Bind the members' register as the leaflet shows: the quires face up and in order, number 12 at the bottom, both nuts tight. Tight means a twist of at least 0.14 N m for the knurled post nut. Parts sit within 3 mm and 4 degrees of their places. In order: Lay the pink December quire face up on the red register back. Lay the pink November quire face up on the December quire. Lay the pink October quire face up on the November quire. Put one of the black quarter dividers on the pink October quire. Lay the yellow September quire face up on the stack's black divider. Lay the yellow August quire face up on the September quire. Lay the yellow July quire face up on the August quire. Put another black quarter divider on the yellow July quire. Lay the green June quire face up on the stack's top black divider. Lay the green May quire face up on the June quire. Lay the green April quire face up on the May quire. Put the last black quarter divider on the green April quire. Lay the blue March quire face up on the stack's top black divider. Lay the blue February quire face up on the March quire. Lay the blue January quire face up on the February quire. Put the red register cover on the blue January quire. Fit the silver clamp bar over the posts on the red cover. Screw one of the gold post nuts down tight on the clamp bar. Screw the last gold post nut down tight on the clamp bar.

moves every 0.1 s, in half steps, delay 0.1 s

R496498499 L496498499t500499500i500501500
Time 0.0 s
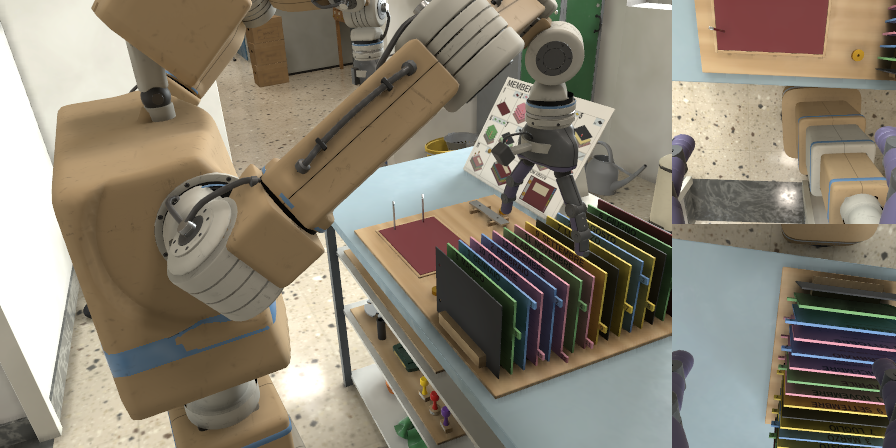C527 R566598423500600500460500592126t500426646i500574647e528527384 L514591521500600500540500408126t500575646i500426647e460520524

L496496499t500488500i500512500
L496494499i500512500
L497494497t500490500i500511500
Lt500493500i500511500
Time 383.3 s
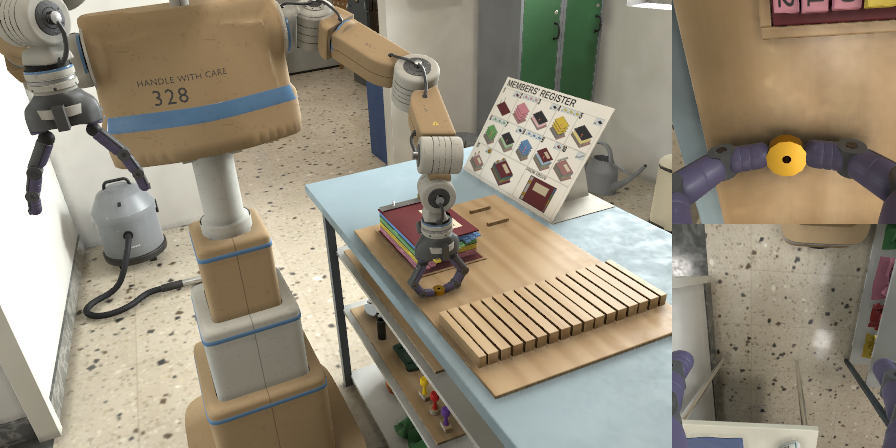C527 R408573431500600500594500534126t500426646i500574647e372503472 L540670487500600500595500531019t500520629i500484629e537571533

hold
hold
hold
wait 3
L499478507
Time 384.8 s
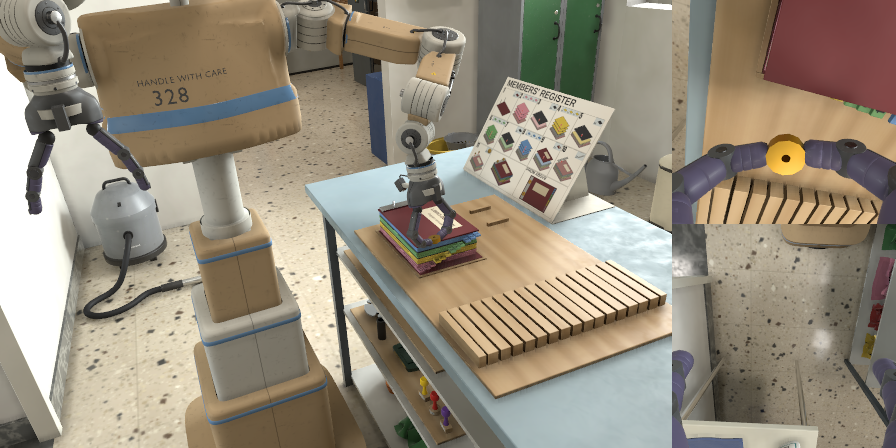C527 R408573431500600500594500534126t500426646i500574647e372503472 L541647505514598485575500566019t500519629i500484630e554562557

L495472596480426506500
L492480594483420512500
L490488584489420517500
L490494570494420521500
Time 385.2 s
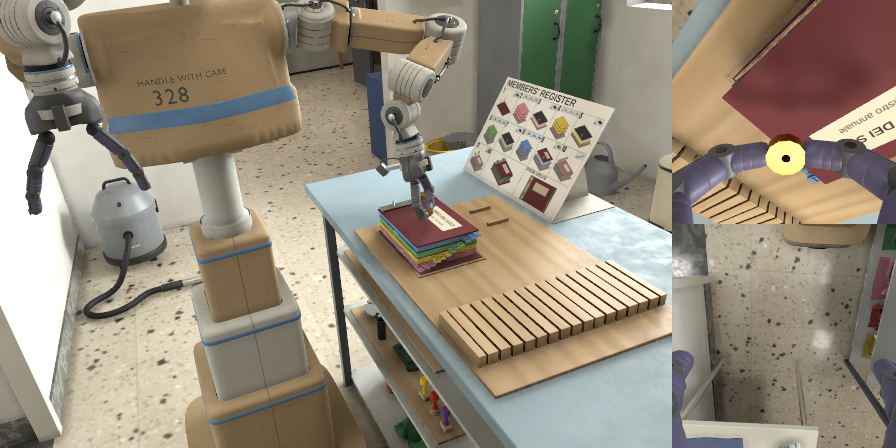C527 R408573431500600500594500534126t500426646i500574647e373503472 L541642524519596480529514595019t500519629i500484630e558558575

L489498556498422523500
L487502546504422523500
L488502536506426522500e502488504
L491504527508428521500
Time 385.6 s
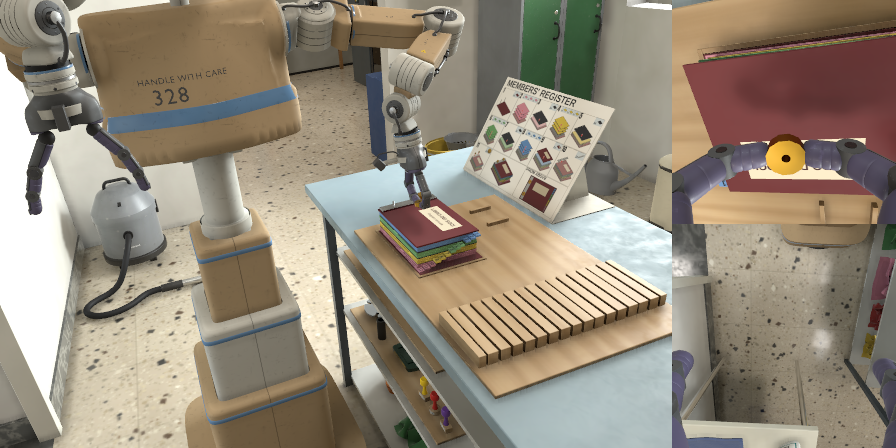C527 R408573431500600500594500534126t500426646i500574647e373503472 L538643536512599489471514595019t500519629i500484630e559555583

L489504523509430520500
L489508515510442515500
L488508507509456511500
L492504503504476507500
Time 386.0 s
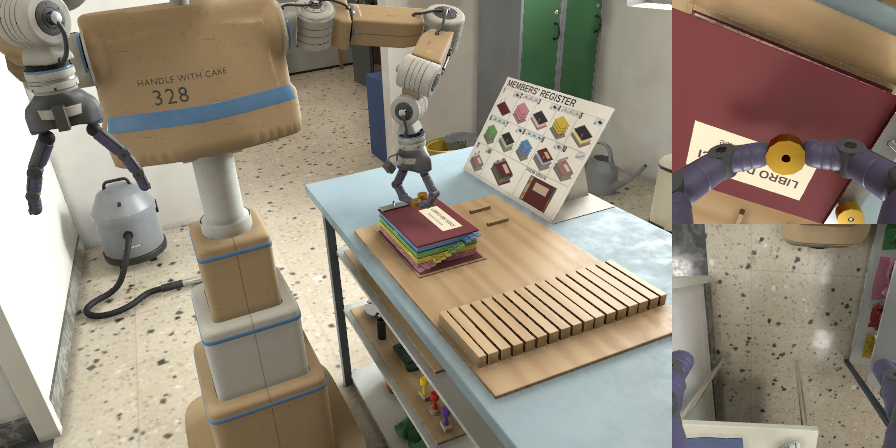C527 R408573431500600500594500534126t500426646i500574647e373503472 L537645540502600498430503572019t500519629i500484630e559554583

hold
hold
B499500500
B491500500
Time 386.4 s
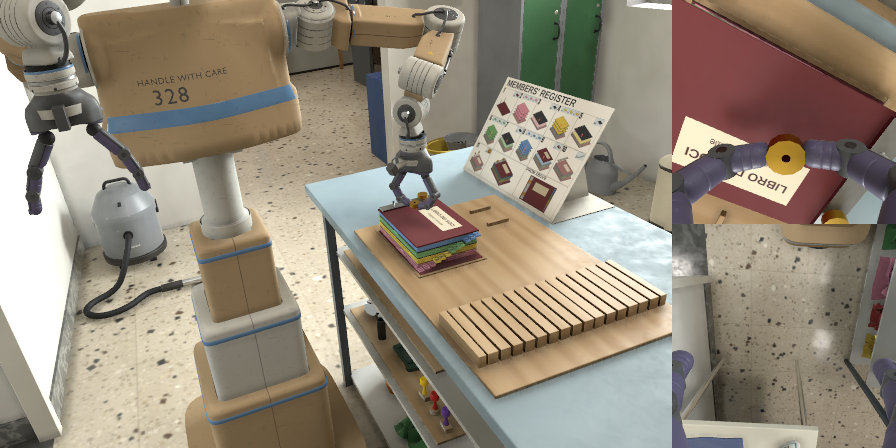C527 R408573431500600500594500534126t500426646i500574647e372503472 L536645540500600500426500567019t500519629i500484630e559555583

B476501500
R493496510 B461501500
L495496511 B453501500
B453501500
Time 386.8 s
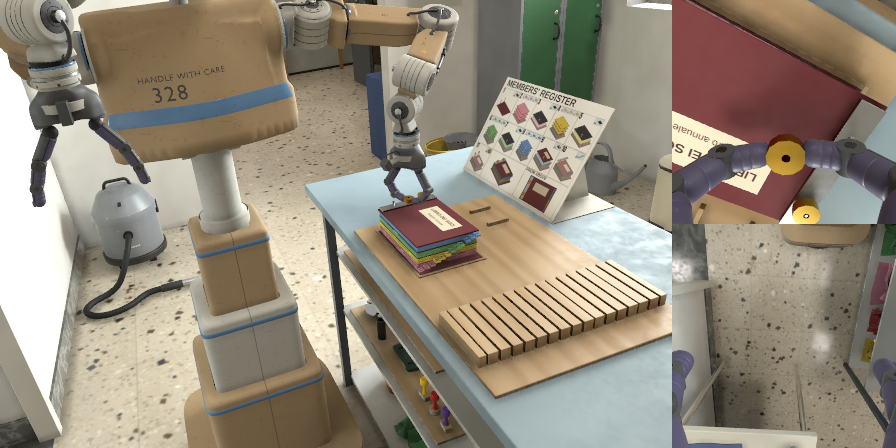C527 R405573441500600500594500534126t500426646i500574647e369503481 L533645551500600500426500567019t500519629i500484630e556554592

B462501500
B477500500
hold
hold
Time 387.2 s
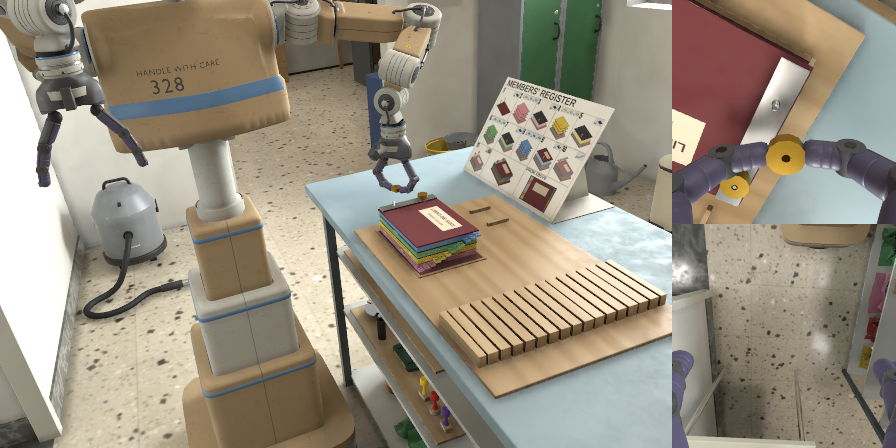C527 R400573456500600500594500534126t500426646i500574647e366504495 L528645564500600499426501567019t500519629i500484630e551555605

hold
hold
hold
hold
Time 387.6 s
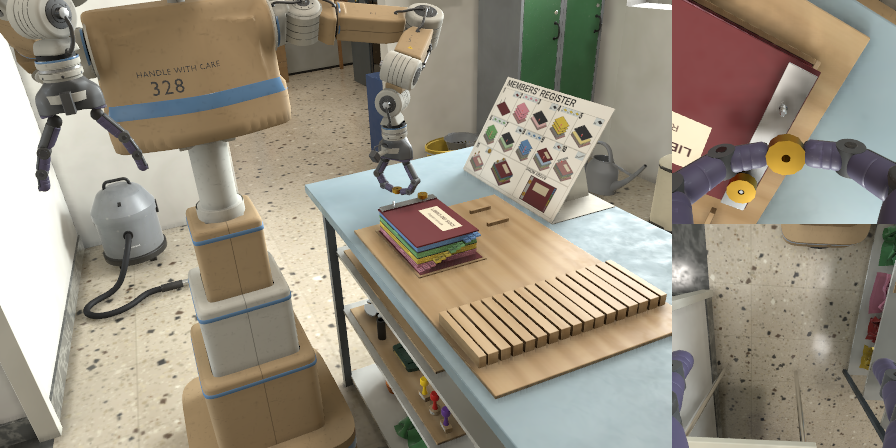C527 R400573454500600500594500534126t500426646i500574647e365503496 L528646563500600500426500567019t500519629i500484630e551555606

hold
hold
hold
hold
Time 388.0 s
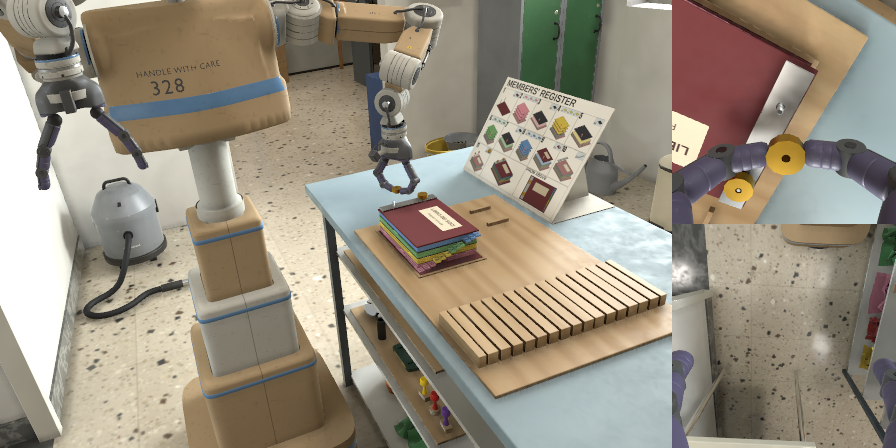C527 R400573454500600500594500534126t500426646i500574647e365503496 L528646563500600500426500567019t500519629i500484630e551555606

L490500493
L484504482
L484508479
L485508484
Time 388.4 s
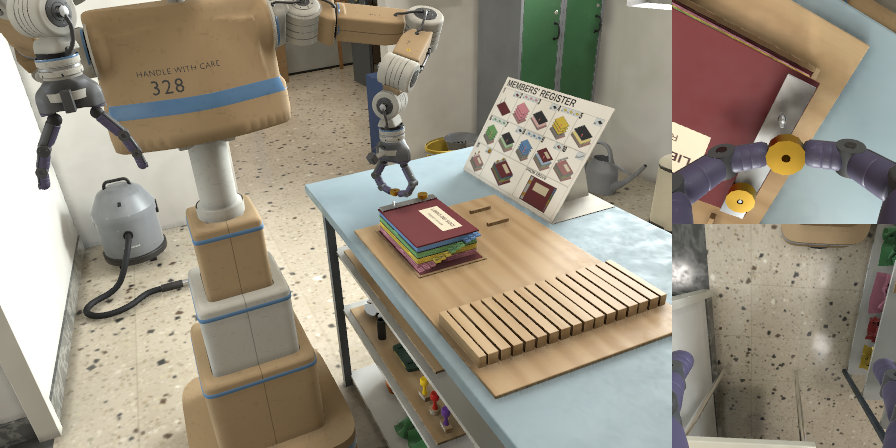C527 R400573454500600500594500534126t500426646i500574647e365503496 L526646561500600500426500567019t500519629i500484630e551556603

L490506490
L494504497
L497504503
L497506503
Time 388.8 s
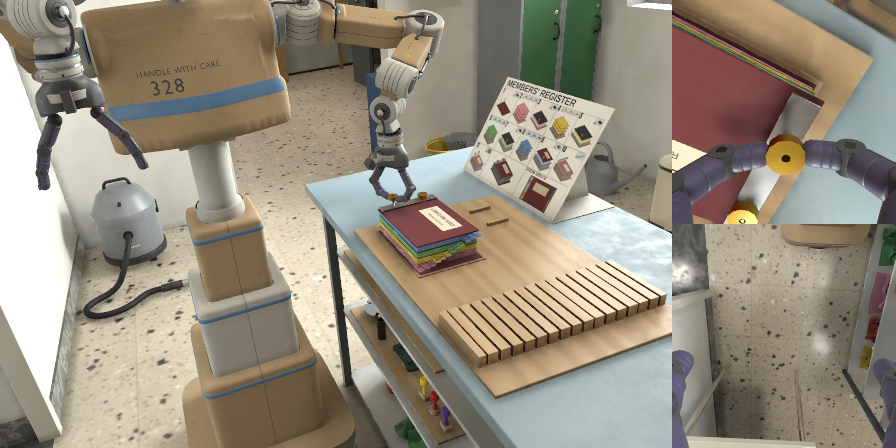C527 R400573454500600500594500534126t500426646i500574647e365503496 L525649559500600500426500567019t500519629i500484630e550558600

L499508501
L497508500
L497506500
L497504500
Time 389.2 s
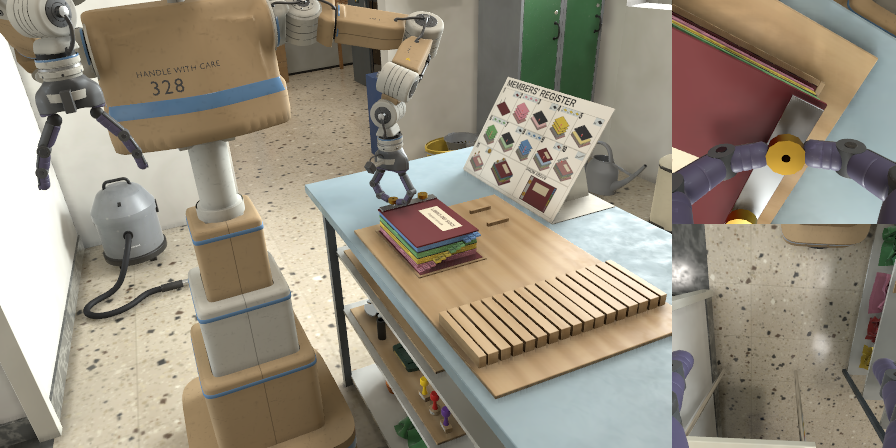C527 R400573454500600500594500534126t500426646i500574647e365503496 L525651559500600500426500567019t500519629i500484630e550559600

L497502503
hold
hold
L497498500500522500500t500492496i500513493
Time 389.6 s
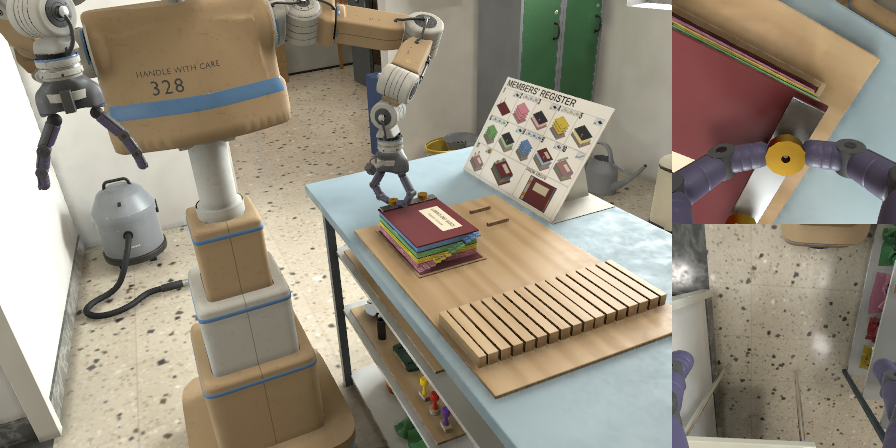C527 R400573454500600500594500534126t500426646i500574647e365503496 L525651559500600500426500567019t500519629i500484630e550560600

L497498500500548500500t500491496i500514493
L496498502500580500500t500490496i500515493
L496498502499606499500
L494498500499620499500
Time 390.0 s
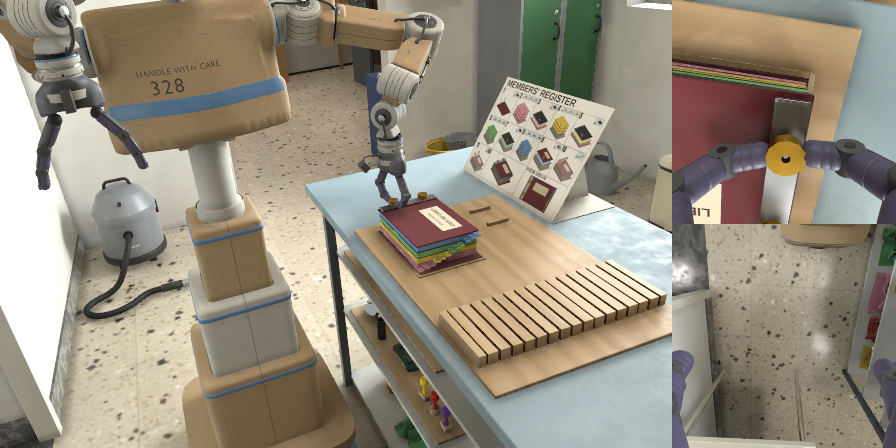C527 R400573454500600500594500534126t500426646i500574647e365503496 L525652559500600500460500592018t500518629i500484630e550560600

L494498500501620499500
L494498500501620499500
L496498502500620500500e500494492
L494498503500622500500
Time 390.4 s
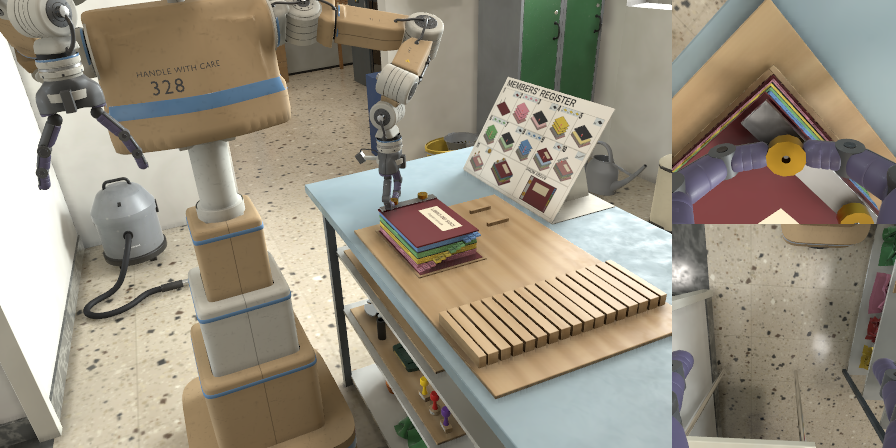C527 R400573454500600500594500534126t500426646i500574647e365503496 L525652559500600500545500589018t500519629i500484630e550560599

L494498503499620499500
L494498503499622499500
L494498503501620499500
L494498503501622499500
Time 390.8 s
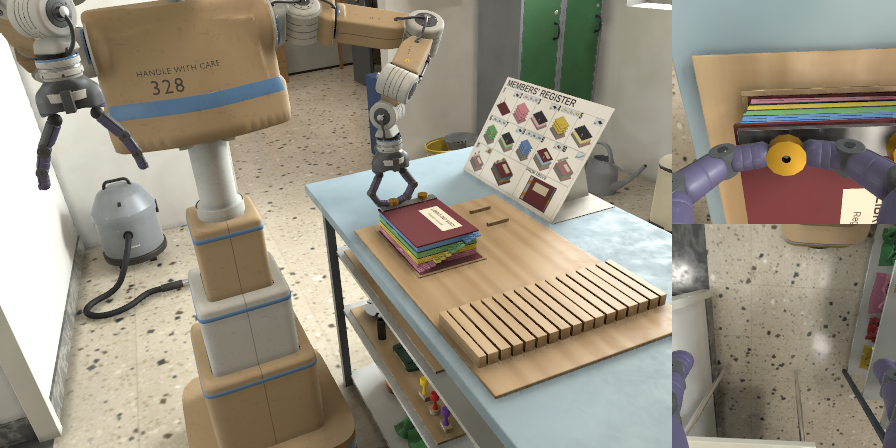C527 R400573454500600500594500534126t500426646i500574647e364503496 L525652559500600499598500522018t500519630i500485630e550558600

L494498503500620500500
L496500504500622500500
L496500504500622497500e501496493
L496498504500622497500
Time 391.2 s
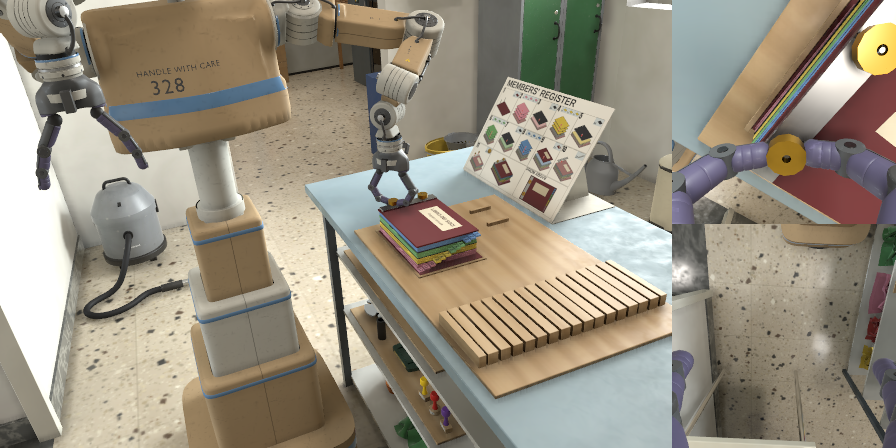C527 R400573454500600500594500534126t500426646i500574647e364503496 L525652559500600500579500439018t500519630i500485630e550558600

L497498503500620500500
L497500503500620500500
L497500503500622500500
L497498503501622499500
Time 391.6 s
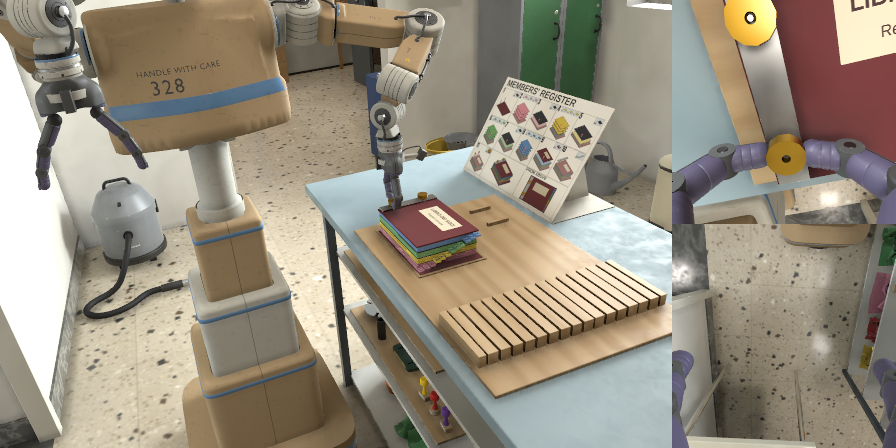C527 R400573454500600500594500534126t500426646i500574647e365503496 L525652559500600499504499400018t500519630i500485630e550557600

L497498503501624499500
L497500503500622500500e501492493
L499500501500622500500
L499498501499622499500
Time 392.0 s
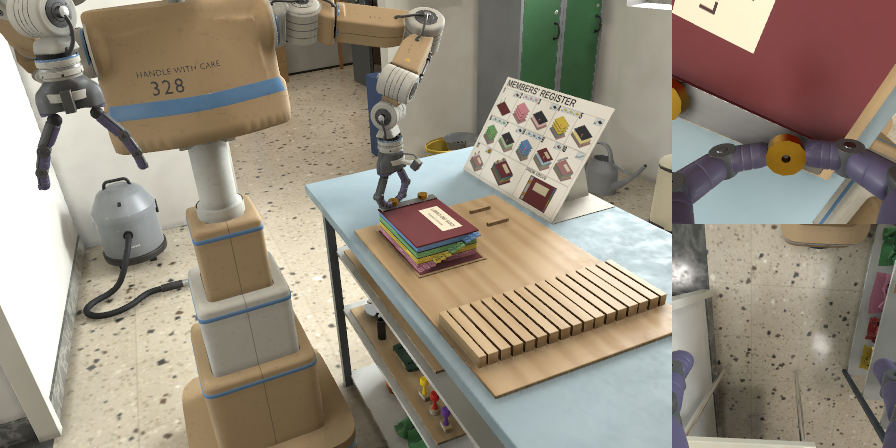C527 R400573454500600500594500534126t500426646i500574647e365503496 L525652559500600500425500434018t500519630i500484630e550557599

L499498501499616499500
L499500501500600500500
L499500501501582499500
L497498503501548499500
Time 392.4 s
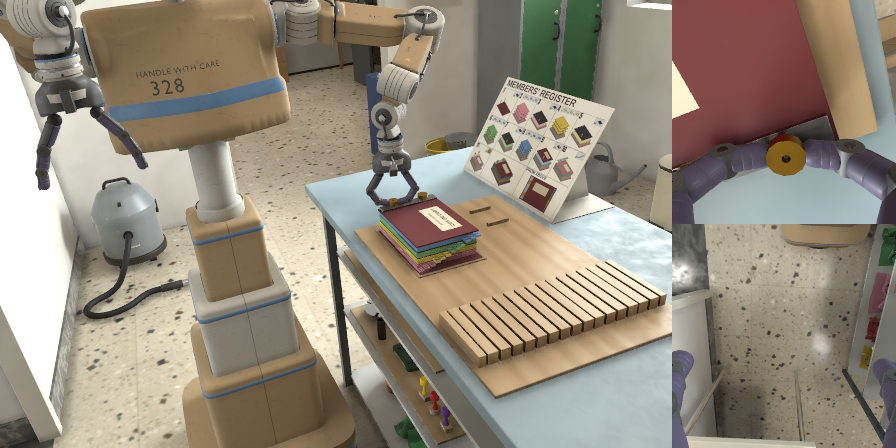C527 R400573454500600500594500534126t500426646i500574647e365503496 L525652559500600500400500506018t500519630i500484630e551556599

L497498503500518500500
hold
hold
L497500503500496500500t500493496i500511495
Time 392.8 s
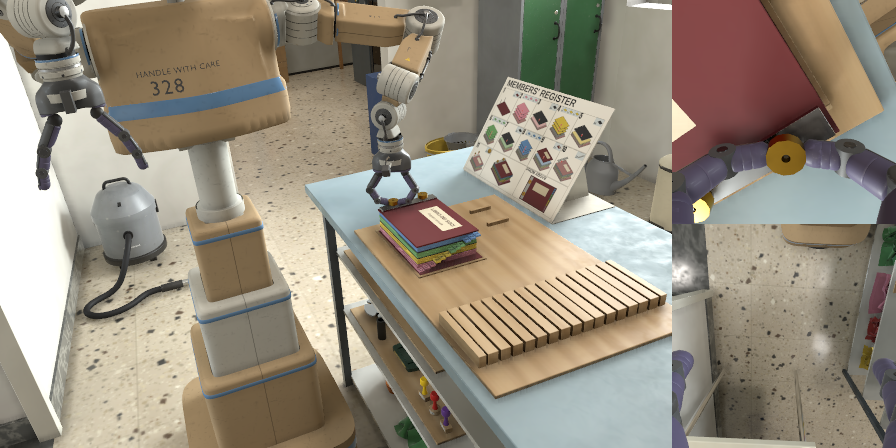C527 R400573454500600500594500534126t500426646i500574647e365503496 L525652559500600500402500521018t500519630i500484630e551556599

L496500502500490500500t500497499i500504499
L496498502500468500500t500501500i500499500
L496498502500442500500t500503500i500498500
L494500503500414500500t500506501i500496500
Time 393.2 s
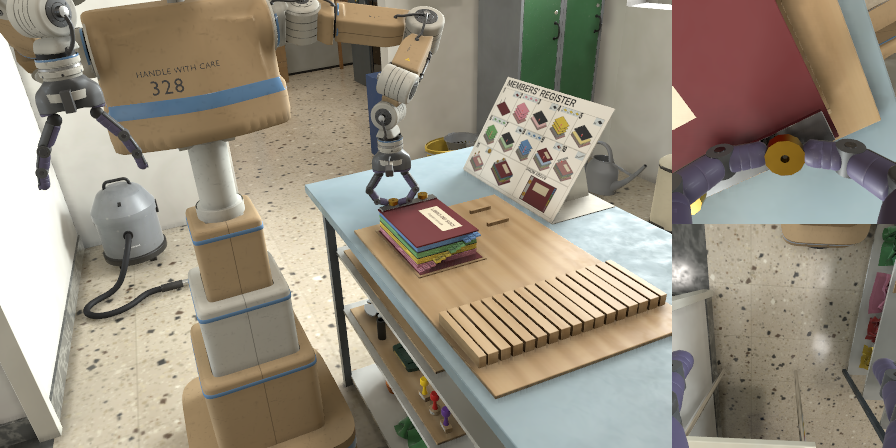C527 R400573454500600500594500534126t500426646i500574647e365503496 L525652559500600500400500505021t500520630i500482631e551556598

L494498503500392500500t500506501i500494500
L496496502500382500500t500503500i500494499
L497496500500380500500t500499500i500497500
L499496501500382500500e500496494
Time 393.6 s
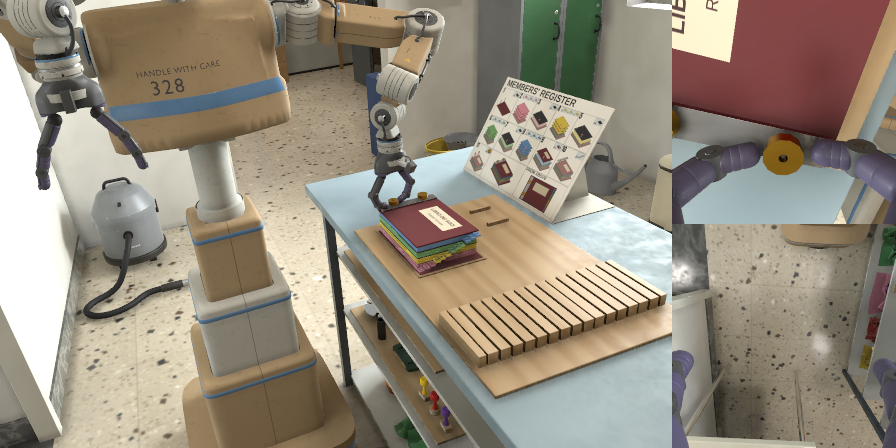C527 R400573454500600500594500534126t500426646i500574647e365503496 L525652559500600500426499433032t500525630i500476630e550557599

L499496501500384500500t500499500i500501500
L497496500500380500500i500501500
L496498502500378500500
L497498503500382500500
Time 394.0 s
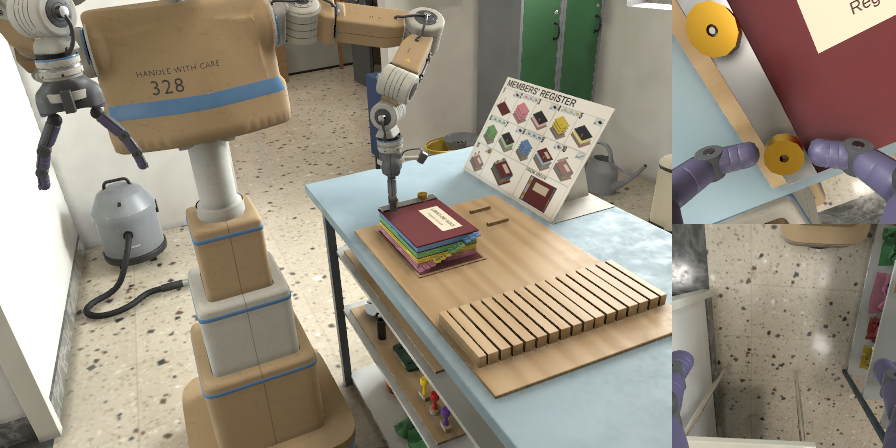C527 R400573454500600500594500534126t500426646i500574647e365503496 L525652559500600499502499400031t500524630i500476631e550557599

L499496501500382500500
L499496501500382500500
L497496500500380500500
L496496502500380500500
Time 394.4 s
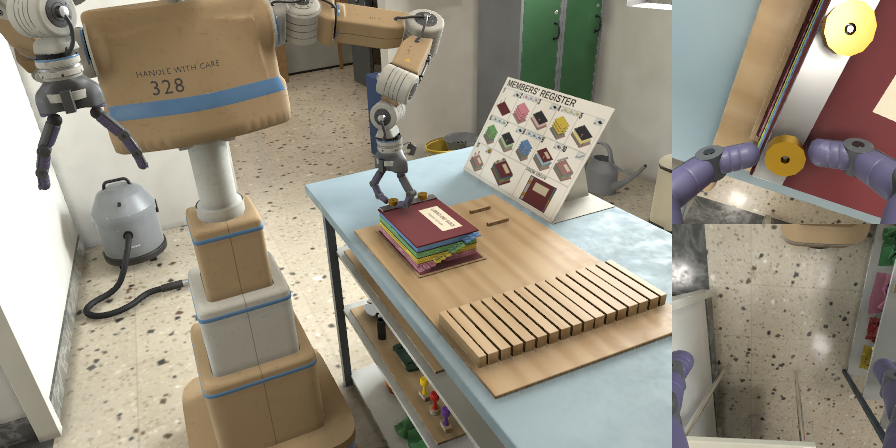C527 R400573454500600500594500534126t500426646i500574647e365503496 L525652559500600499577499437031t500524630i500477631e550558600

L496496502500380500500
L497498503501382501500e501498496
L499498501500380500500
L499496499500382500500
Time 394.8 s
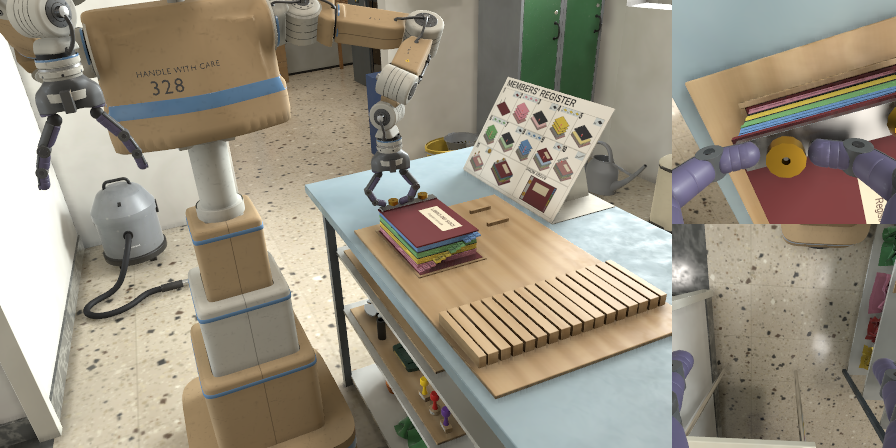C527 R400573454500600500594500534126t500426646i500574647e365503496 L525652559500600500598500519031t500524630i500477631e550559599

L497496500500382500500
L497496503500382500500
L499496501499380501500
L499498501499380501500
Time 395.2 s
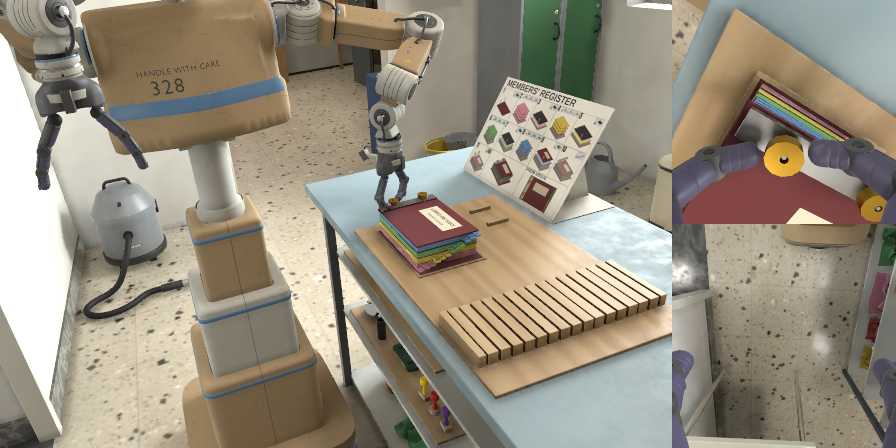C527 R400573454500600500594500534126t500426646i500574647e365503496 L525652559500600500550500587031t500524630i500477631e550559599

L496498502500380500500
L496496502500380500500e500500494
L497496500500384500500
L499496501500400500500
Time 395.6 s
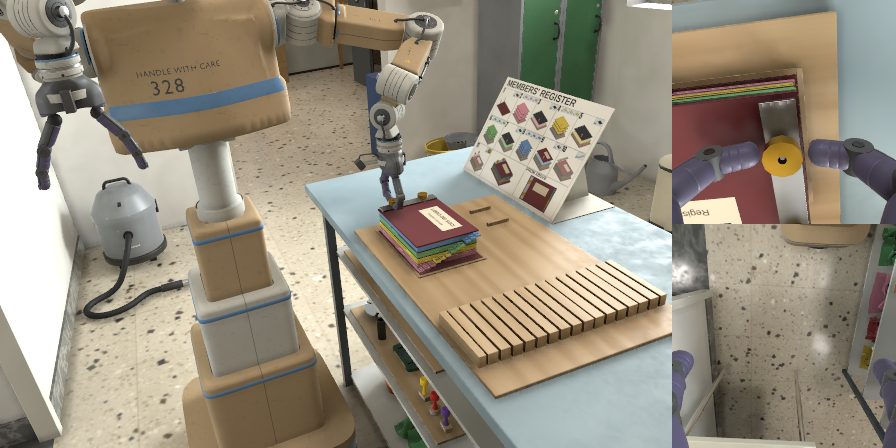C527 R400573454500600500594500534126t500426646i500574647e365503496 L525652559500600500465500594031t500524630i500477631e550560600

L497498503500420500500
L497496503500452500500
hold
hold
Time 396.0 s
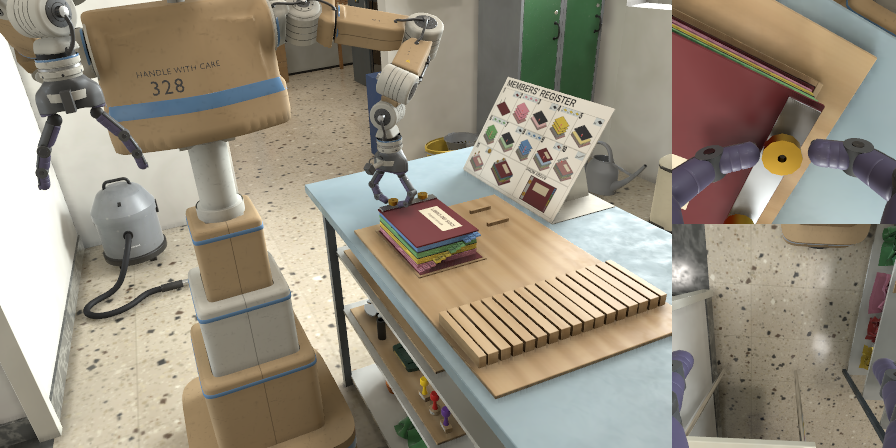C527 R400573454500600500594500534126t500426646i500574647e365503496 L525652559500600500426500567031t500524630i500477631e550560600

L497498500
Lt500495500i500505500
hold
Li500505500
L499496501t500498500i500502500
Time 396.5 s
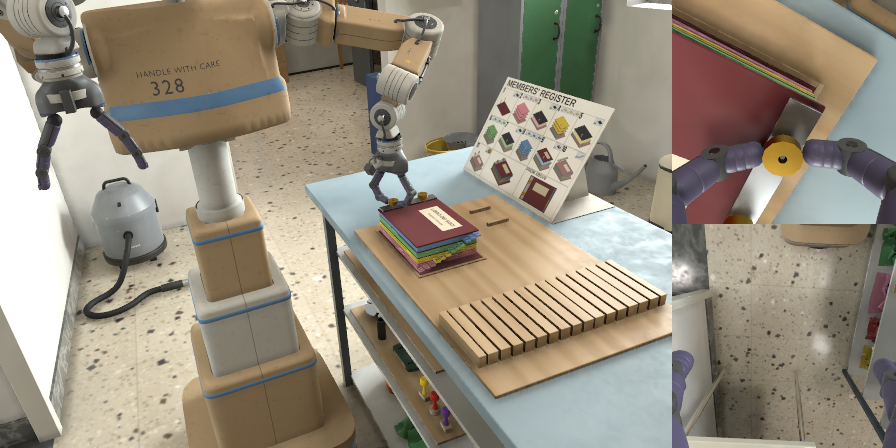C527 R400573454500600500594500534126t500426646i500574647e365503496 L525652559500600500426500567023t500519630i500480631e550560600

L499496501499504499500t500502500
L499496501499514499500t500499498i500507497
L499498501500530500500t500494496i500512494
L499498501500564500500t500492496i500515492
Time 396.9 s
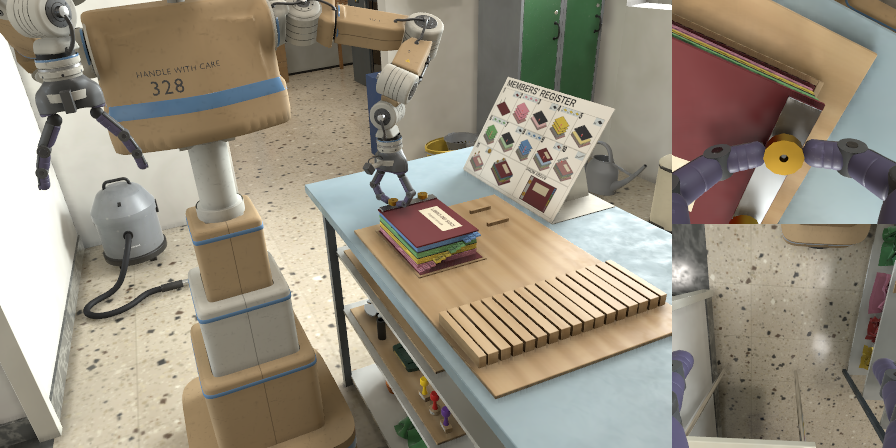C527 R400573454500600500594500534126t500426646i500574647e365503496 L525652559500600499431501572021t500520629i500482630e550560600

L496496502500594500500i500513493
L496496502501610499500t500491496i500514493
L497496503501614499500e501494490
L497496503500614500500
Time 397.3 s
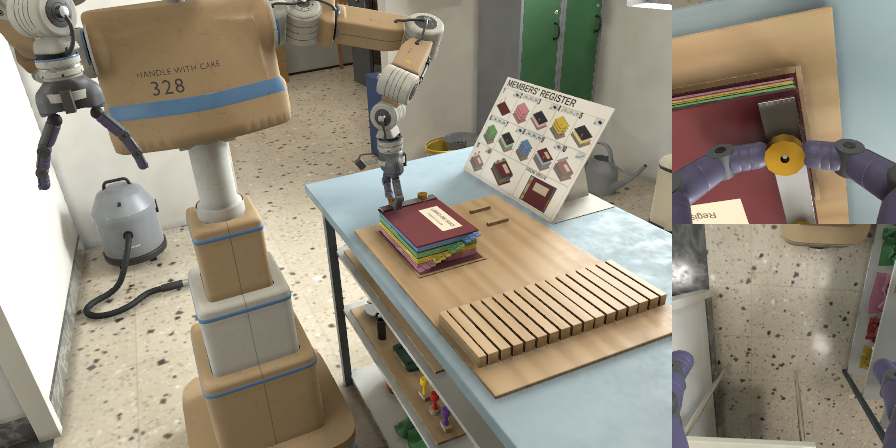C527 R400573454500600500594500534126t500426646i500574647e365503496 L525652559500600500492500600018t500518629i500483630e550560600

L497496503500612500500i500515493
L497496503499614499500
L497496503499614499500
L499496501500612500500
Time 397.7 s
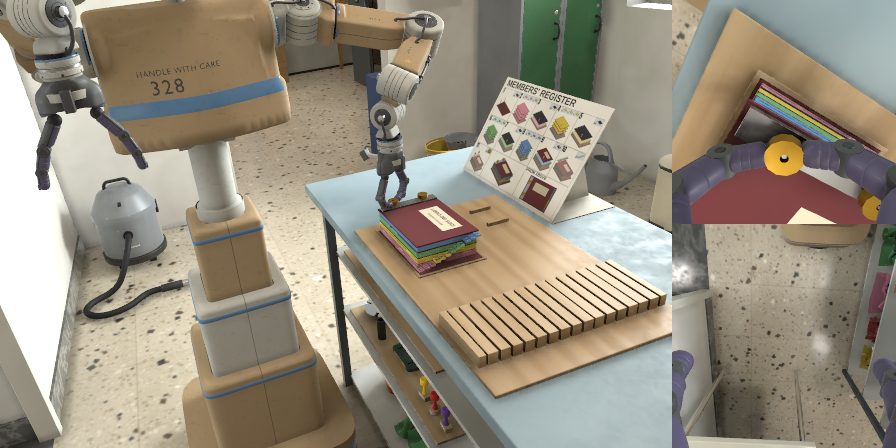C527 R400573454500600500594500534126t500426646i500574647e364503496 L525652559500600499568500574018t500518629i500483630e550559600

L499496501501612499500
L499496501501612499500
L499496501500614500500e501494493
L499496501500612500500
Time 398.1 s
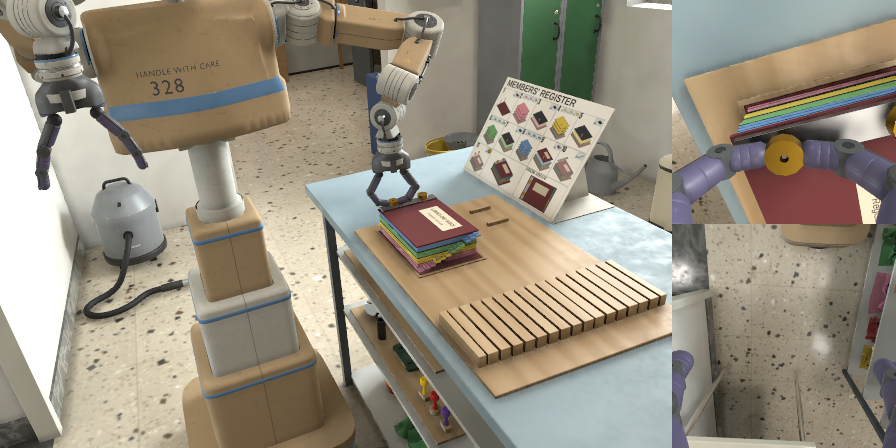C527 R400573454500600500594500534126t500426646i500574647e365503496 L525652559500600500600500500018t500518629i500483630e550559599

L499496501499612499500
L499496501499612499500
L499496501500610500500
L499496501500614500500
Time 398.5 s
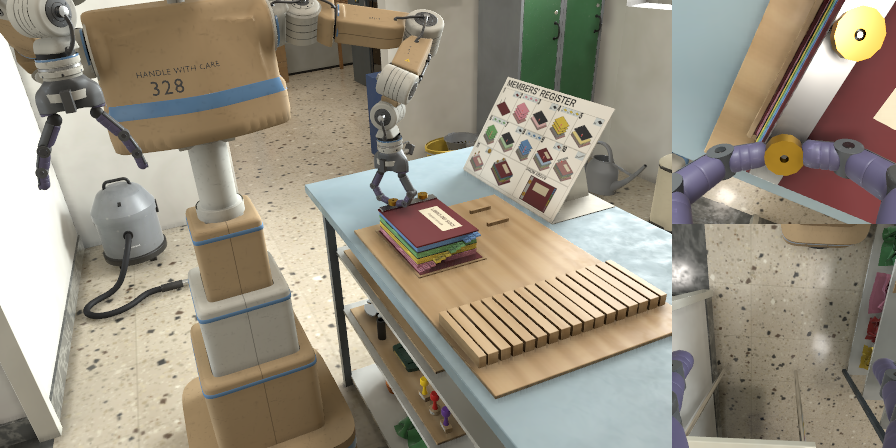C527 R400573454500600500594500534126t500426646i500574647e365503496 L525652559500600500569500427018t500518629i500483630e550558599

L499496501499614499500
L497496500499612499500e500494492
L497496500500614500500
L497496500500612500500
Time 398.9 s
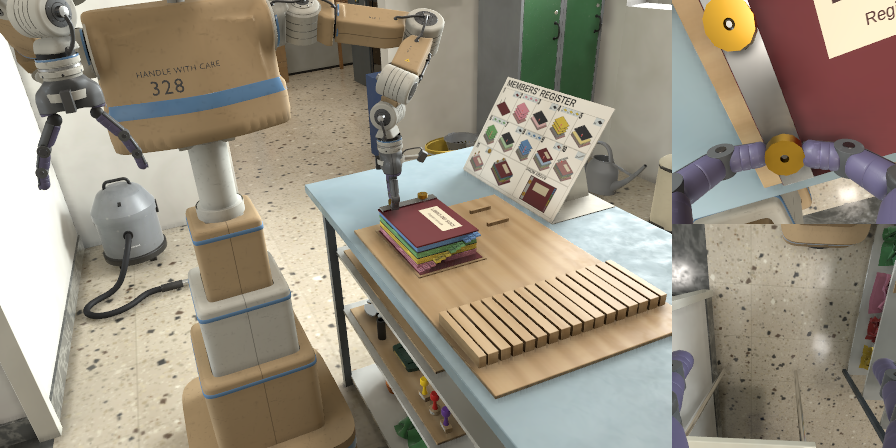C527 R400573454500600500594500534126t500426646i500574647e365503496 L525652559500600500493500400018t500518629i500483630e550558599

L497496500499614499500
L497496500499612499500
L497496500500614500500
L497496500500612500500
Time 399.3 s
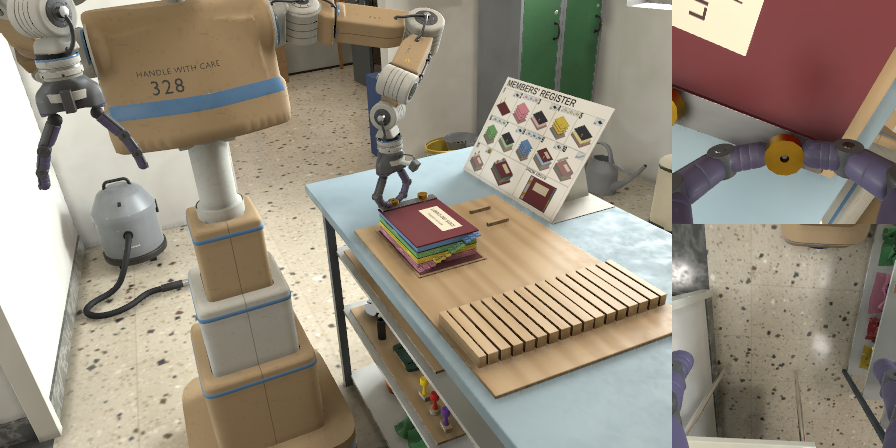C527 R400573454500600500594500534126t500426646i500574647e365503496 L525652559500600500422500438018t500518629i500483630e550557599

L497496500500608500500
L496496502500598500500
L496496502500580500500e501494493
L496496502500548500500
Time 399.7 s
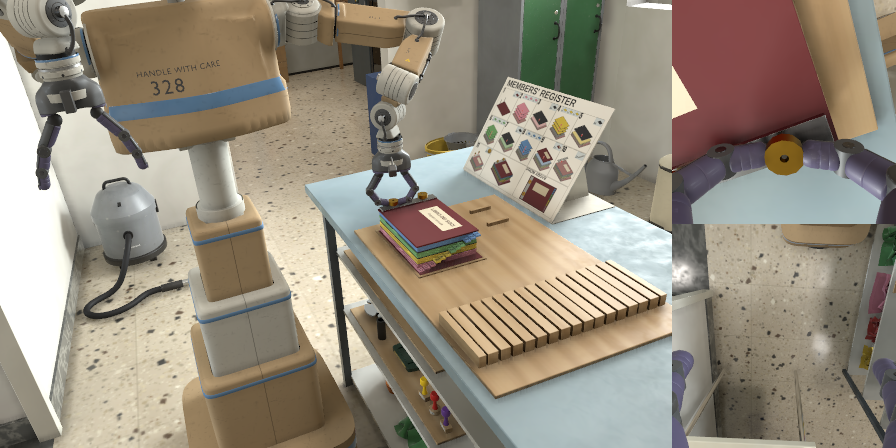C527 R400573454500600500594500534126t500426646i500574647e365503496 L525652559500600500400500507018t500518629i500483630e550557599

hold
hold
hold
L496496502500498500500t500496498i500508496
L496496502500492500500t500501500i500501500
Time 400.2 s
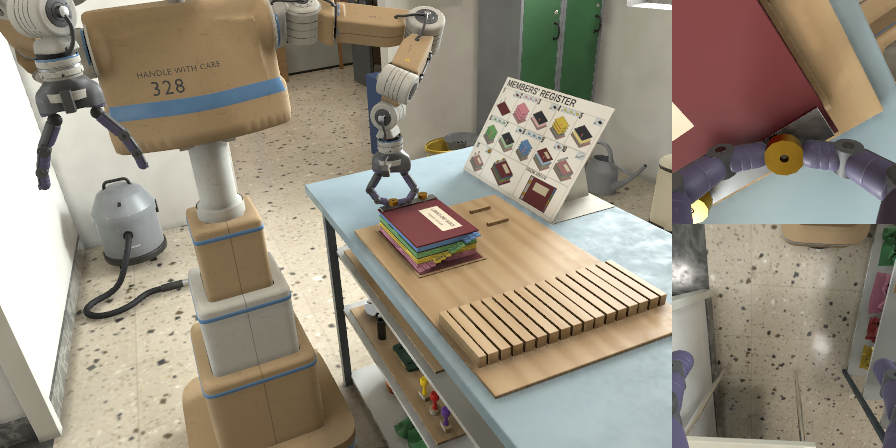C527 R400573454500600500594500534126t500426646i500574647e365503496 L525652559500600500402500521018t500518629i500483630e551556598

L499496501499468499500t500502500i500498500
L499496501499442499500t500504500i500497500
L496496502500414500500t500505501i500495500
L496496502500392500500t500505501i500495500
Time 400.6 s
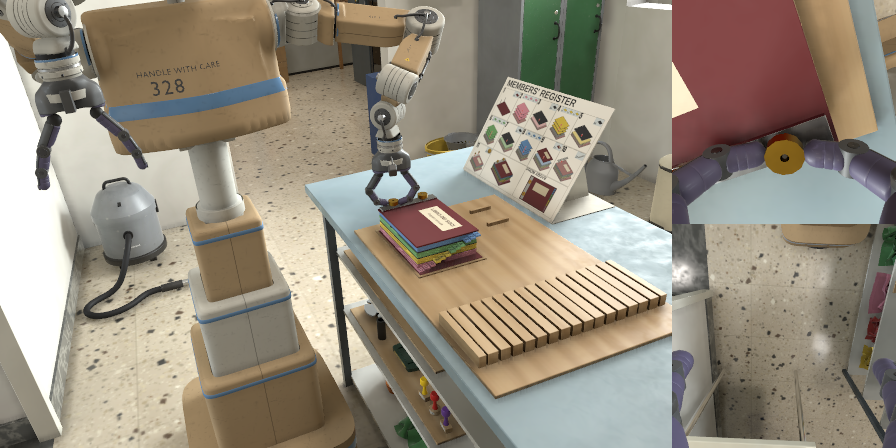C527 R400573454500600500594500534126t500426646i500574647e365503496 L525652559500600499400500492025t500521629i500480631e551556599

L499498501500382500500t500502500
L499498501500382500500i500499500
L497496503500380500500t500499500
L496496502500382500500e500498494
